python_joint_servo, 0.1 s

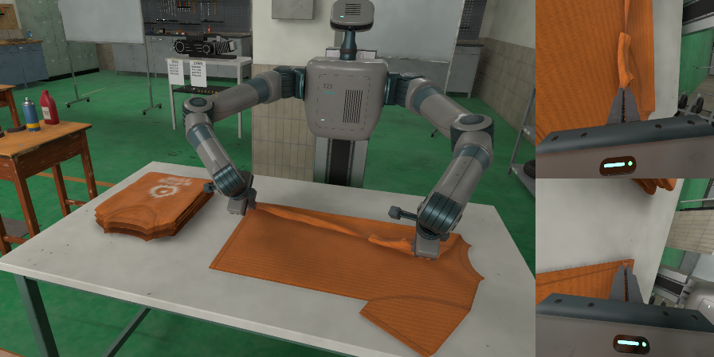R joints 82 32 -102 76 -59 107 -44, 507 -235 33, -74 0 -67, -67 1 74, 4. L joints 86 24 -106 48 116 -111 -66, 623 279 46, -65 -1 -76, -76 0 65, 3. Torso joints 655. Base. Camera 1552 116 627, -88 -25 -41, -28 96 1
right.servo_j([1.434, 0.562, -1.782, 1.334, -1.034, 1.868, -0.774])
right.gripper.move(0.004)
left.servo_j([1.498, 0.410, -1.849, 0.836, 2.017, -1.941, -1.143])
left.gripper.move(0.003)
torso.move(0.655)
base.move(0.000, 0.000, 0.000)

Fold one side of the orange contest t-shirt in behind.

right.servo_j([1.442, 0.537, -1.821, 1.291, -1.009, 1.882, -0.807])
right.gripper.move(0.000)
left.servo_j([1.471, 0.371, -1.859, 0.748, 2.011, -1.965, -1.189])
left.gripper.move(0.001)
